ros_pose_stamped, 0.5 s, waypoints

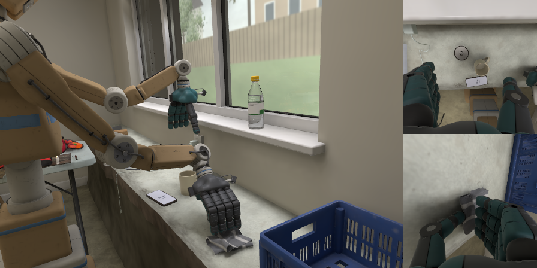R 549 -291 39, -6 -64 -76, -7 -76 65, 25, tips 0 -26 180, 43 24 183, 14 24 183, -14 24 183, -43 24 183. L 659 157 304, -1 0 -100, 0 -100 0, 156, tips 0 97 180, 43 -93 183, 14 -93 183, -14 -93 183, -43 -93 183. Camera 101 -1009 547, 47 86 -22, 87 -49 -6
right_pose: {position: {x: 0.5488, y: -0.2909, z: 0.0387}, orientation: {x: 0.938, y: -0.044, z: -0.017, w: 0.343}}
right_gripper: {position: 0.0245}
right_thumb: {thumb_x: 0.0000, thumb_y: -0.0262, thumb_z: 0.1801}
right_index: {index_x: 0.0427, index_y: 0.0241, index_z: 0.1834}
right_middle: {middle_x: 0.0142, middle_y: 0.0241, middle_z: 0.1834}
right_ring: {ring_x: -0.0142, ring_y: 0.0241, ring_z: 0.1834}
right_little: {little_x: -0.0427, little_y: 0.0241, little_z: 0.1834}
left_pose: {position: {x: 0.6590, y: 0.1569, z: 0.3037}, orientation: {x: -1.000, y: -0.001, z: 0.003, w: 0.001}}
left_gripper: {position: 0.1564}
left_thumb: {thumb_x: 0.0000, thumb_y: 0.0966, thumb_z: 0.1802}
left_index: {index_x: 0.0427, index_y: -0.0934, index_z: 0.1834}
left_middle: {middle_x: 0.0142, middle_y: -0.0934, middle_z: 0.1834}
left_ring: {ring_x: -0.0142, ring_y: -0.0934, ring_z: 0.1834}
left_little: {little_x: -0.0427, little_y: -0.0934, little_z: 0.1834}

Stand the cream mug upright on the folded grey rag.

right_pose: {position: {x: 0.5511, y: -0.2563, z: 0.0846}, orientation: {x: 0.958, y: -0.045, z: -0.014, w: 0.283}}
right_gripper: {position: 0.0324}
right_thumb: {thumb_x: 0.0000, thumb_y: -0.0316, thumb_z: 0.1802}
right_index: {index_x: 0.0427, index_y: 0.0271, index_z: 0.1834}
right_middle: {middle_x: 0.0142, middle_y: 0.0271, middle_z: 0.1834}
right_ring: {ring_x: -0.0142, ring_y: 0.0271, ring_z: 0.1834}
right_little: {little_x: -0.0427, little_y: 0.0271, little_z: 0.1834}
left_pose: {position: {x: 0.6593, y: 0.1572, z: 0.3034}, orientation: {x: -1.000, y: -0.001, z: 0.003, w: 0.001}}
